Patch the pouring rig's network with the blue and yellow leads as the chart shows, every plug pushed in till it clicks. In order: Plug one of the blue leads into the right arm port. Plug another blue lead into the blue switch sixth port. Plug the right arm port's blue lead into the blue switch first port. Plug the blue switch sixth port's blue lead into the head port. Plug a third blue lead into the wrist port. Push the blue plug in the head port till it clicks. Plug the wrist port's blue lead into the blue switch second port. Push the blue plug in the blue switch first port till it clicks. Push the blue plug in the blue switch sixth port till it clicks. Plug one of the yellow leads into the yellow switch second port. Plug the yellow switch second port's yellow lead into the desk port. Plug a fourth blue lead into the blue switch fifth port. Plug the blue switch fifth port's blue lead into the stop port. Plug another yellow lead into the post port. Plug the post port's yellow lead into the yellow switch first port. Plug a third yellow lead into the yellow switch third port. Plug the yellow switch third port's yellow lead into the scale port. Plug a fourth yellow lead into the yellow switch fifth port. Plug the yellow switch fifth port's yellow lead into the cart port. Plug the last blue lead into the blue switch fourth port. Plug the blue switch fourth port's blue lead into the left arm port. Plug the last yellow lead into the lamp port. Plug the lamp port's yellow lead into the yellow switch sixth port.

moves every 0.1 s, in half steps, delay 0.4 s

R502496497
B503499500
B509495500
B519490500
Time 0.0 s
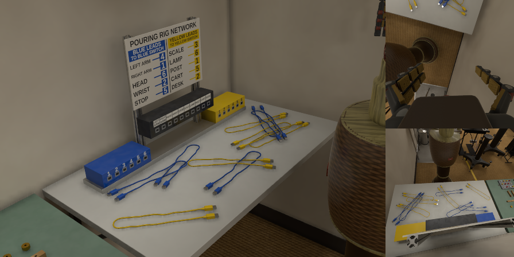C526 R666591627500600500542500591132e642470539

B528485500
B535481500
R491500504 B540477500
B544476500
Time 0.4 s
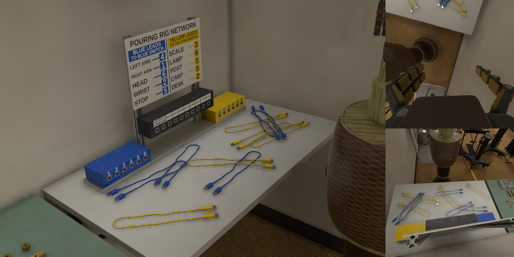C526 R665591628499600500542500591132e641470540

B545476499
B543477499
B538479500
B532483500
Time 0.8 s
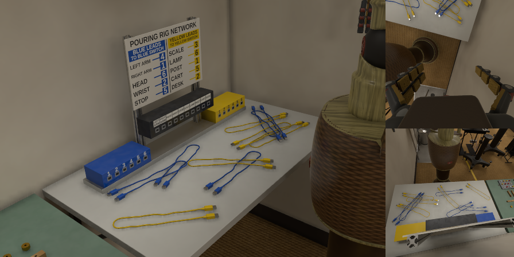C526 R654592643500600500542501591132e633471553

B523487500
B514492500
hold
hold
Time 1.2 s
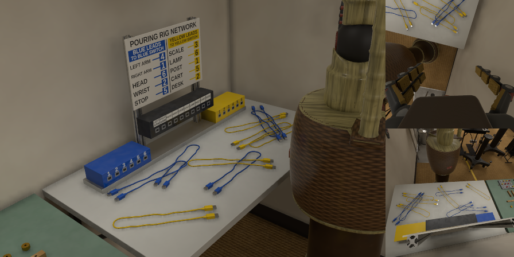C526 R643592658500600499542501591132e621470568

hold
hold
hold
hold
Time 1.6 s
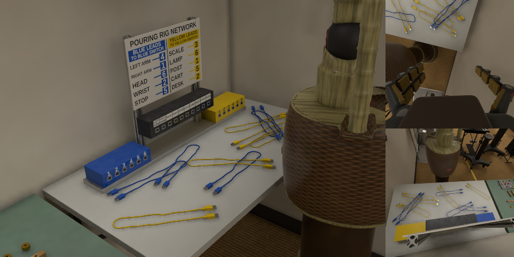C526 R640591662500600500542501591132e616470573

hold
hold
hold
R500498496
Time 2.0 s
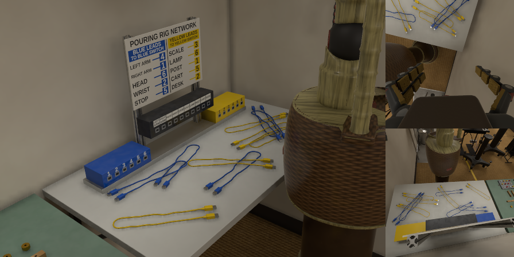C526 R640591662500600500542501591132e616471574

R501508498e501512505
R501520498e501526505
R502534497e502540504
R500542496e502546504
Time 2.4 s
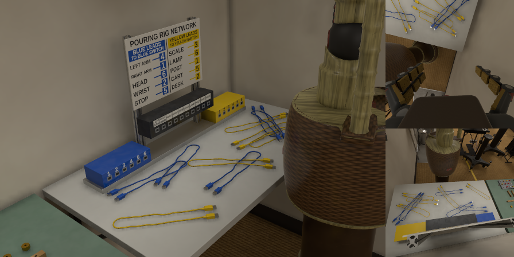C526 R640591662500600500542500591132e616470574

R500552496e502548508
R500550496e502548508
R502544497e501546505
R502540497e502546504
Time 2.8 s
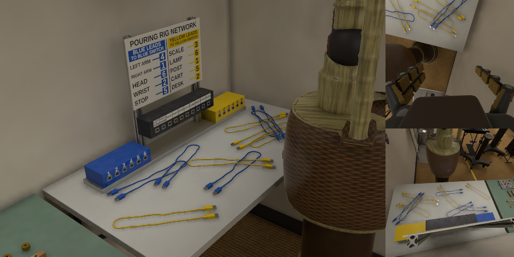C526 R640597662500600500542501591132e616475574

R502540497e501546505
R499542497e501546505
R499538497e501544503
R502538497e501544503
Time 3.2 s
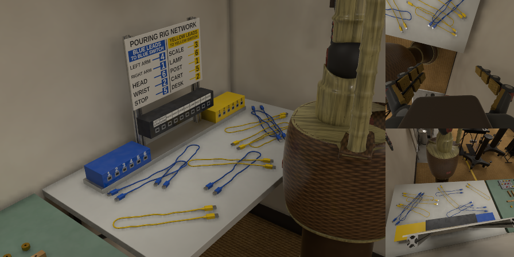C526 R640608662500600500542501591132e617484575

R502538497e501544503
R502540497e501546505
R499540497e501546505
R500542496e501546505
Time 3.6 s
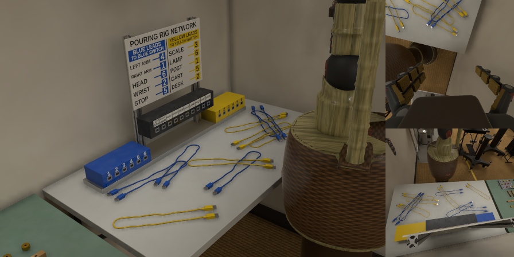C526 R640615662500600500542501591132e617493575

R500540496e501544503
R502538497e501544503
R501532498e500542500
R501522498e500536500
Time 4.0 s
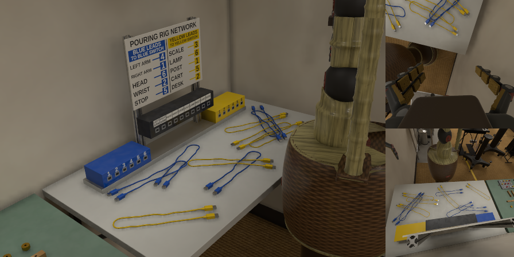C526 R640625662500600500542501591132e617502575

hold
hold
hold
R502500497
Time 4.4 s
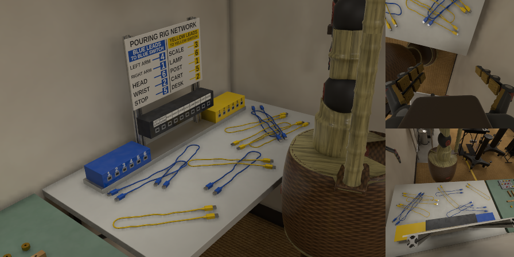C526 R640633662500600500542501591132e617511575

hold
E501500
E515496
E539490
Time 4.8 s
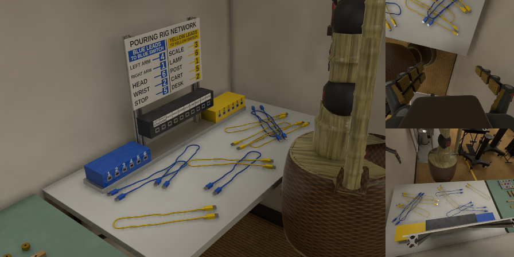C526 R640634662500600500542500591132e616513574

E560485
E563485
E545489
hold
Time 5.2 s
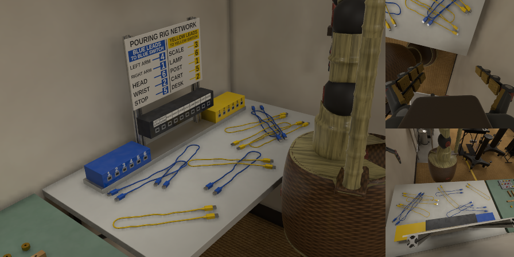C526 R640634662500600500542501591132e616513574

hold
hold
hold
hold
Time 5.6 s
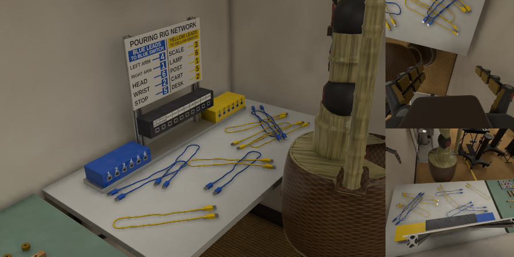C526 R640634662500600500542501591132e616513574

hold
R482498492500500500495
R459500486500500500486
R435504481
R420504480500500500476
R413506478
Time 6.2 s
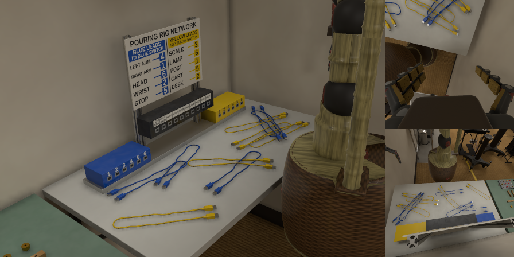C526 R640634662500600500542501591132e616513574

R411506479501500501469
R413508478
R413506478500500503474
R413508478
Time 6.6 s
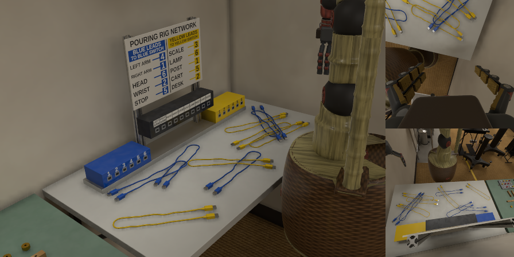C526 R626635659500600500542500591127e613512571

R411506479500500503483
R410506478
R411504477500498503485
R411504477
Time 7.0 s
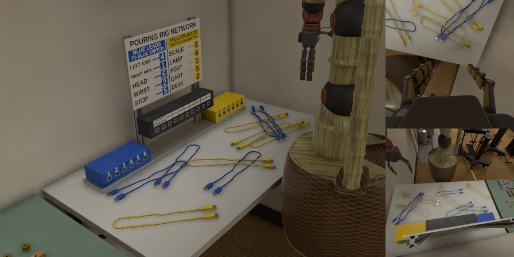C526 R608637654500600500543500590093e608511567

R413504478499500501485
R413506478
R413506478500500503485
R413506478
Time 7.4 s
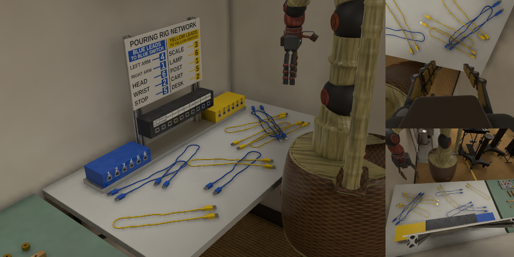C526 R592639651500600500542500591077e603510565

R413506478500500503485
R411506479
R413506481500500503485
R413506481
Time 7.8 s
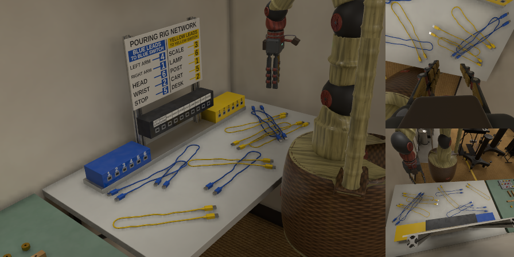C526 R571641646500600500542500591055e599511565

R417506479500500503490
R431504483
R451500486
R476498492
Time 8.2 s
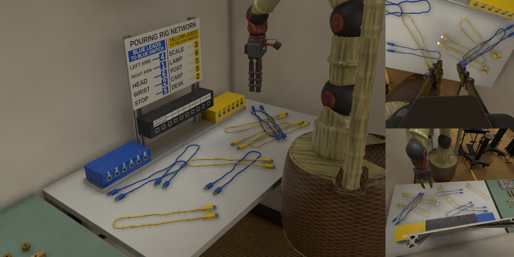C526 R553643642500600500542500591037e593512566

R493496496
R501496499500500500500
hold
hold
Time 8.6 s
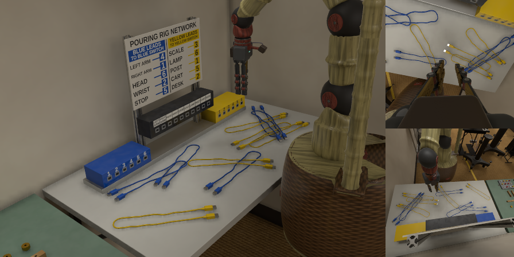C526 R540644639500600500543500590030e588513568

hold
hold
R503496497
R503494494
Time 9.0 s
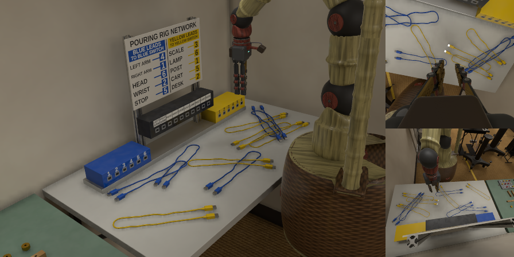C526 R540644639500600500542500591030e587513568

hold
hold
hold
R485500487500496500500
R465504472500492500500
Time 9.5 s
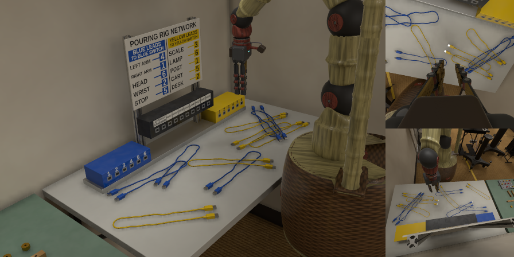C526 R540644639500600500543500591030e588513568

R443510458500488500500
R431512447500486500500
R425514444501484501500
R425512444500484503500
